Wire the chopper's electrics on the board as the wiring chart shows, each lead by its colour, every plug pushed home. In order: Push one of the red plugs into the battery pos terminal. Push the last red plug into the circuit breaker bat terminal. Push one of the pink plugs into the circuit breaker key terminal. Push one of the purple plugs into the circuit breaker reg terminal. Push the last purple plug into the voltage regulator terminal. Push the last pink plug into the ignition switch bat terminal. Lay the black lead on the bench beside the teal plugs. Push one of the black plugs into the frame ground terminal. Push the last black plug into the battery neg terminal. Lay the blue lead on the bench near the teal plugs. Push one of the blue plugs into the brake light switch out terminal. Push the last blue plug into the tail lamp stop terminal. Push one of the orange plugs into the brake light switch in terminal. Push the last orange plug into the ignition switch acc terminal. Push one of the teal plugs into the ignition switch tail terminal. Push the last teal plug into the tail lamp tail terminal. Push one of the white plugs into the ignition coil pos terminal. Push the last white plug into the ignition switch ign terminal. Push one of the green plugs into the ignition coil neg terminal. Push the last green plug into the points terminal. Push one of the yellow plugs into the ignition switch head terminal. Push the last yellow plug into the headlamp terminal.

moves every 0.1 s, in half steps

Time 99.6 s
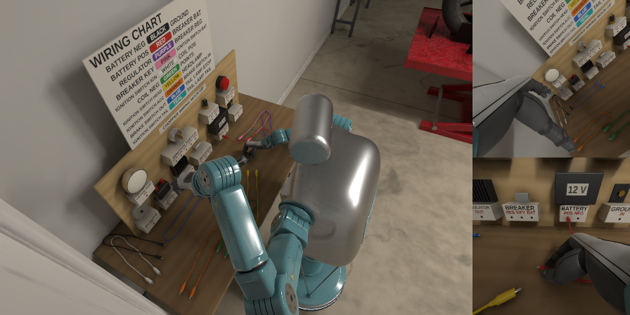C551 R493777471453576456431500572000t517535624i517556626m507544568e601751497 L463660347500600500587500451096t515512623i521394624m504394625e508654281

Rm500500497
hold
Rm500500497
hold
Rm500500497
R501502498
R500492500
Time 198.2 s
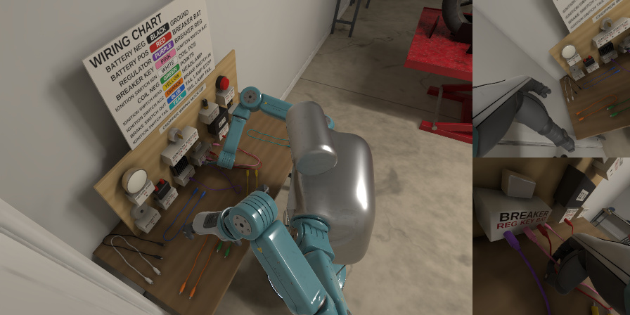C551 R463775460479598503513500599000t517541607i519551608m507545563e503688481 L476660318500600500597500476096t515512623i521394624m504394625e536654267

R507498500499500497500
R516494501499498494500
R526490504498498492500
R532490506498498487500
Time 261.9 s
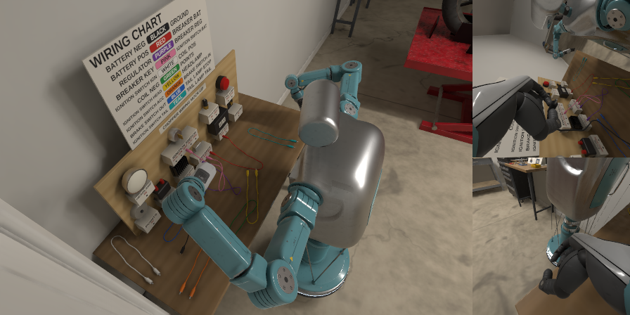C551 R586756527557579522501526403010t518529607i517565607m506543574e622698532 L463663362466586539454521414002t518465606i519442608m506456565e509669292

L509480496533502492500
L510478499533500492500
L511476502535500493500
L510476504535502493500
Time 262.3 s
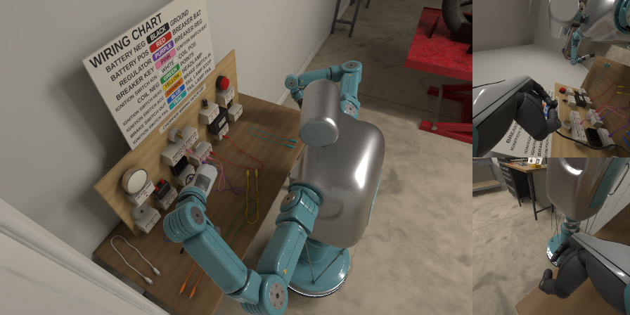C551 R586756527557579522501526403010t518529607i517565607m506543574e622698532 L465658362471575559455544422002t518465606i519442608m506456565e503684290

L509476508533502492500e409604544
L510470514531504491500t501496498i500503499
L512458519527506486500t501495497i500504498e463528526
L515450521518508486500t501496498i500503499m500500499
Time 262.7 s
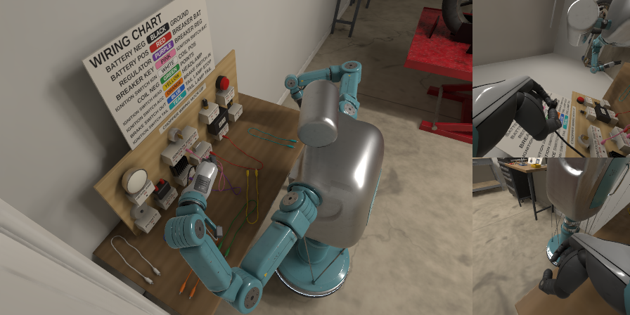C551 R586756527557579522501526403010t518529607i517565607m506543574e623698532 L467651365478562575457563435002t518465606i518442608m506456565e490699297

L512452522513508487500
L508458521507506488500
L507456526506506490500
L512446533506508490500m500500501
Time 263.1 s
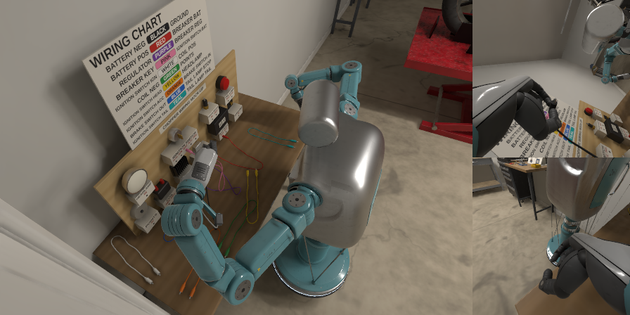C551 R586756527557579522501526403010t518529607i517565607m506543574e622698532 L470641371487558580460571442002t518465606i518442608m506456564e483695303

L517438541507508488500
L518434547506508487500
L520436548507508488500i501504498
L519440549507508488500t500495497m500500499
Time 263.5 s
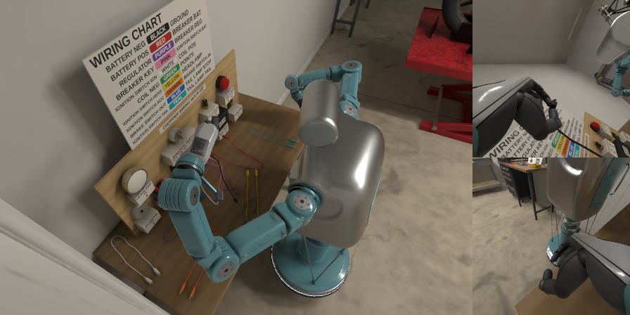C551 R586756527557579522501526403010t518529607i517565607m506543574e622698532 L474629379496557582463576446002t518465606i518442608m506456565e474687316

L518444551508508486500t500494497i501505498
L521446558508508486500t500496498i500503499m500499498e486466541
L525452562507508485500i500504498m500499499
L530468566506508487500t501495498
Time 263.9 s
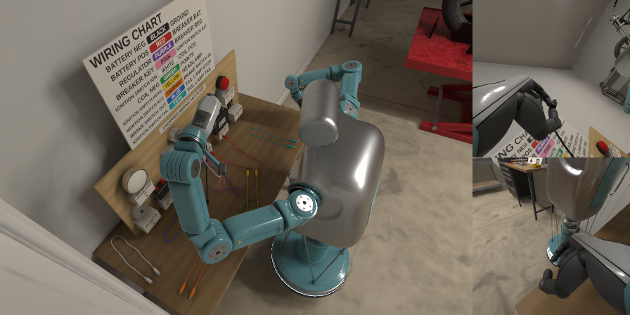C551 R586756527557579522501526403010t518529607i517565607m506543574e622698532 L478617390507552585468582452002t518465606i518442608m506455563e470679325

L530484568504508490500t500494497i501505497
L531496571499506494500t500495498i501505498
L536502572493504500500t500497498i501503498
L539504574492502502500m500500501
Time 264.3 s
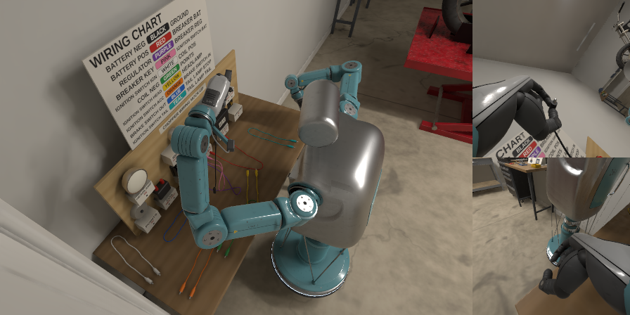C551 R586756527557579522501526403010t518529607i517565607m506543574e622698532 L486614407514553584470583453002t518465606i518442608m506455563e468676334

L538504575492502502500m500501501e499474535
L538508575492502502500i500503499m500501501
L537508573492502502500t500496498
L539508569492502505500m500500501
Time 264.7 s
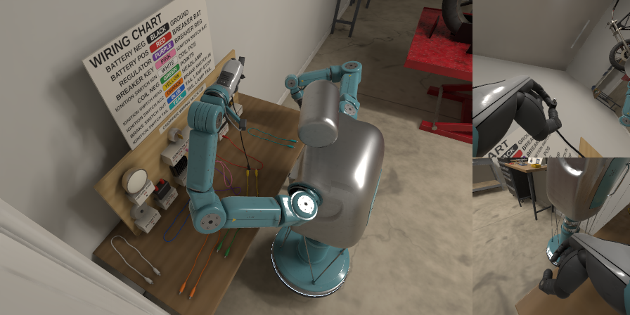C551 R586756527557579522501526403010t518529607i517565607m506543574e623698532 L494616423515559580468579448002t518465606i518442608m506456564e468670343

L539506569492502505500
L539506569492502502500
L537508573488502504500e513466548
L535510576484502511500
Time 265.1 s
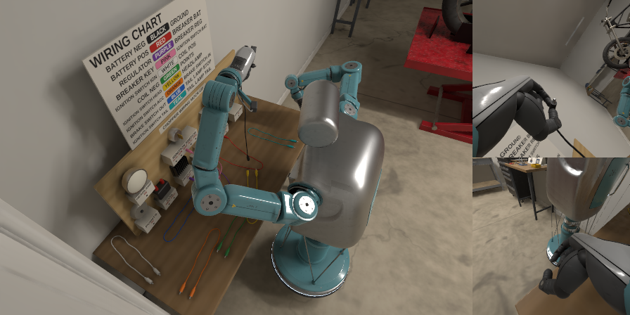C551 R586756527557579522501526403010t518529607i517565607m506543574e623698532 L503618438514565575465574443002t518465606i518442608m506456565e470664353

L535516576481502519500
L534526573479500522500i501504498
L534534571478500524500t500495498i501505498m500500499
L531538564478500524500m500499498
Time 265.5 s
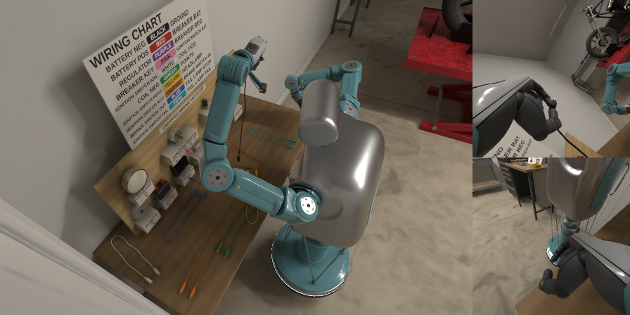C551 R586756527557579522501526403010t518529607i517565607m506543574e622698532 L510623453504577563454558433002t518465606i518442608m506456565e476655367

L527544562479500522500e530472547
L523550557482500522500
L522556551482500522500t501496498i501504498e527482533
L521562546480502521500i500503498
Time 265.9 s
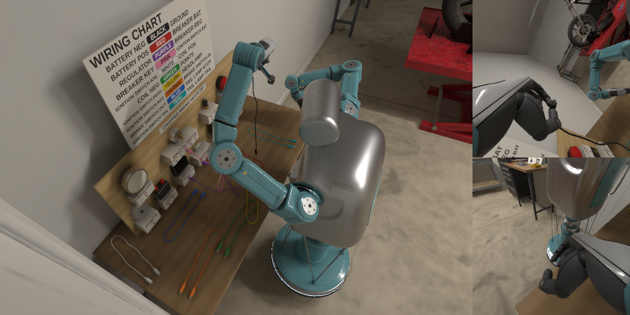C551 R586756527557579522501526403010t518529607i517565607m506543574e622697532 L514632464493585553447541426002t518465606i518442608m506455563e482650376

L520562543481502519500m500501501
L519562545483500520500
L516562546484500518500
L513560543485500517500e523496535
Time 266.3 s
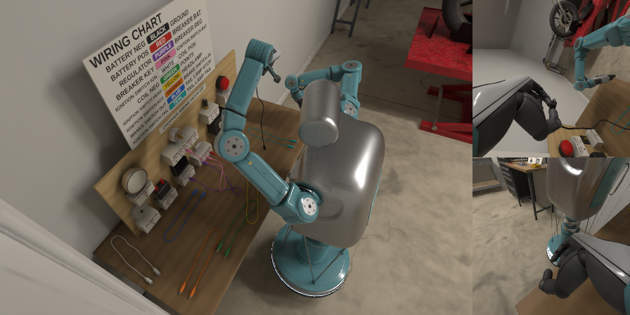C551 R586756527557579522501526403010t518529607i517565607m506543574e622698532 L518648474479590539441521422002t518465606i518442608m506456564e486650385

L508554536486500515500
L510544522490500513500
L508532514493500507500
L503516507
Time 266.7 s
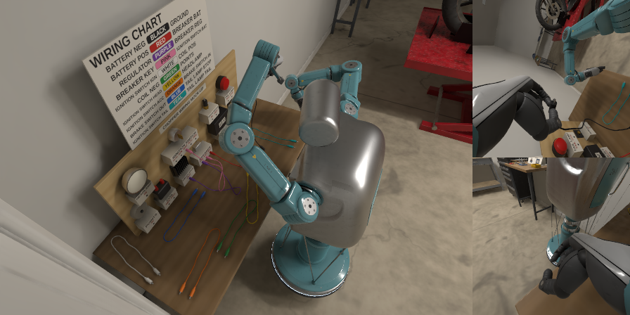C551 R586756527557579522501526403010t518529607i517565607m506543574e622697532 L519657480471590532440509421002t518465606i518442608m506456564e490650390

hold
hold
hold
hold
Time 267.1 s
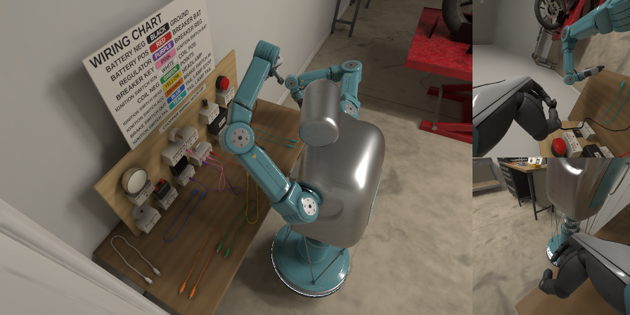C551 R586756527557579522501526403010t518529607i517565607m506543574e622697532 L519658480471590532440509421002t518465606i518442608m506456564e490650391

hold
L503510499t500497499m500500501
L506522501
L505538503497500501500
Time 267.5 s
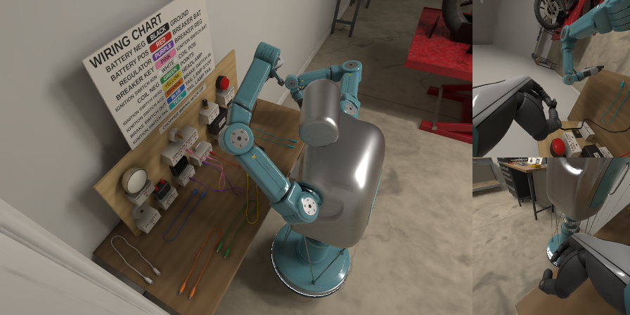C551 R586756527557579522501526403010t518529607i517565607m506543574e622697532 L520660480471590532440509421002t518465606i518442608m506456565e489651391

L507550504496500500500
L507560504494500501500
L508564505494500501500e487516502
L508566505496500500500
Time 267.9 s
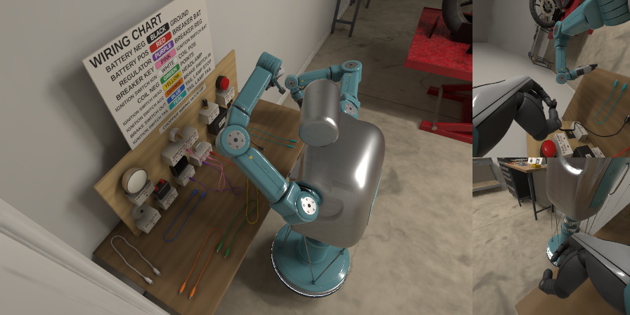C551 R586756527557579522501526403010t518529607i517565607m506543574e622697532 L521672481470591529440505420002t518465606i518442608m506456565e486654391

L510566504496500500500
L508566503494502501500
L510564504494502501500
L510564504494500499500e495516508
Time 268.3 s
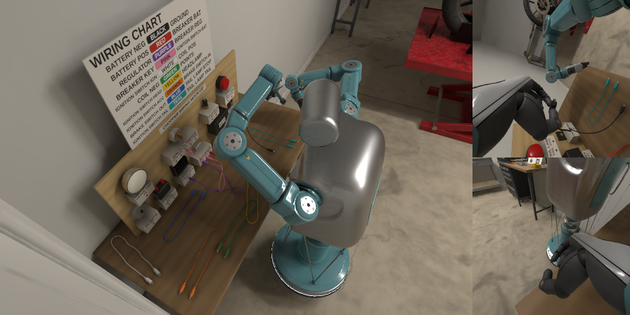C551 R586756527557579522501526403010t518529607i517565607m506543574e622697532 L523686481470592525439502421002t518465606i518442608m506456565e483659393

L510564504494500499500
L508564503
L509564501498502499500
L512562503497502498500
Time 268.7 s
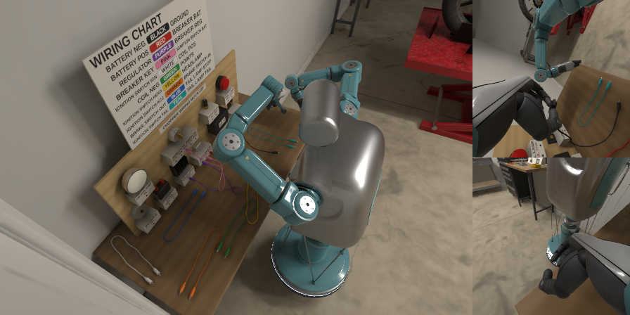C551 R586756527557579522501526403010t518529607i517565607m506543574e622698532 L525700482471593523439500421002t518465606i518442608m506456565e482663395

L514562504
L516562505498502496500e497520512
L514564504
L515564502499502497500
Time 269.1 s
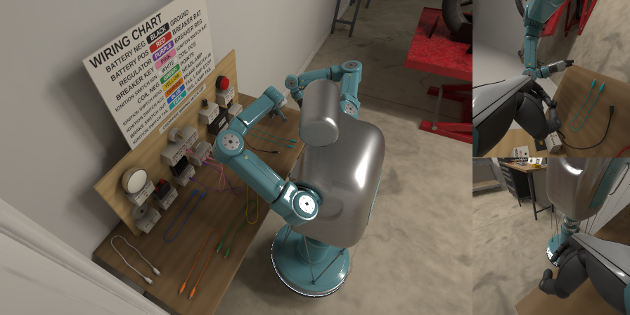C551 R586756527557579522501526403010t518529607i517565607m506543574e622697532 L528713483473594521438500421002t518465606i518442608m506456565e481668398

L517562503498502496500
L518564504
L518566502498502499500
L515566498498502496500
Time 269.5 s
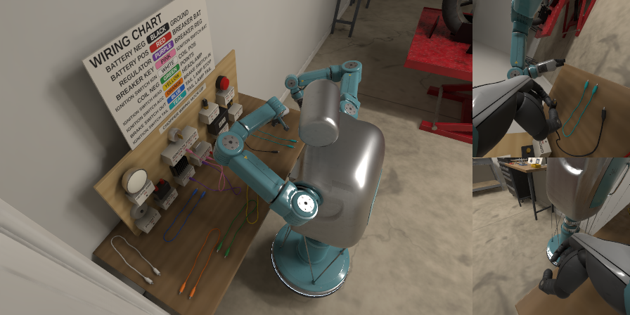C551 R586756527557579522501526403010t518529607i517565607m506543574e622697532 L532727483475595520437500422002t518465606i518442608m506456565e481674401

L514564497498502496500e493552515
L514564497498502496500e492566514
L515564498e493578515
L515566498498502499500e497586512
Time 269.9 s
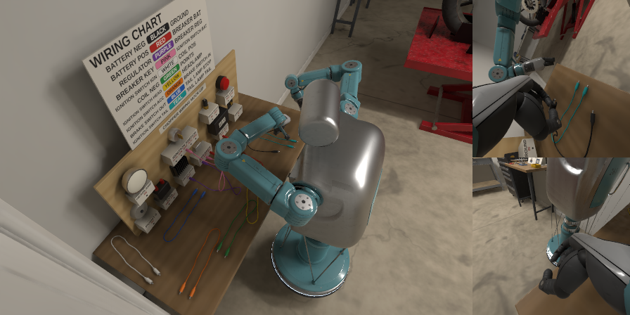C551 R586756527557579522501526403010t518529607i517565607m506543574e622697532 L535741483478596519436500423002t518465606i518442608m506456565e479687404

L514566500497504498500t499496498e501584510
L513566501498502496500e504582505
L512570500498502496500e506590501
L509568496e509586496
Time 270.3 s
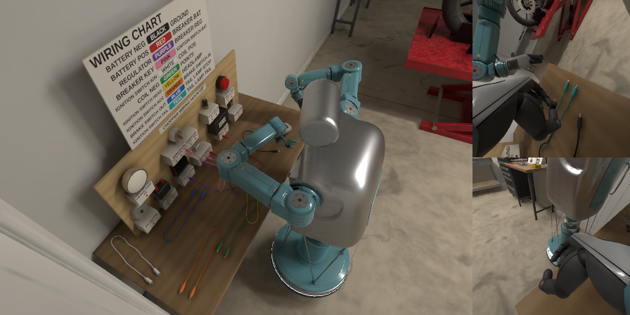C551 R586756527557579522501526403010t518529607i517565607m506543574e622697532 L538756483480597517435500424002t517465606i518442608m506456565e480706406

L508564495497502498500e510578492
L505562496e514572490
L503564499e516570486
L500560500e517568484
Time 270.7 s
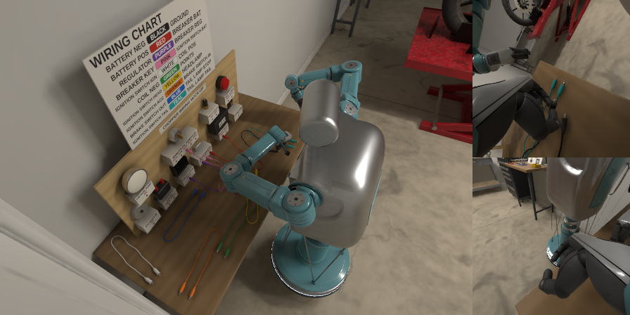C551 R586756527557579522501526403010t518529607i517565607m506543574e622697532 L540769482482597516434500425002t517465606i518442608m506456565e483722404

L503554499e519562484
L502542501
L502528501e512532491
L500516500
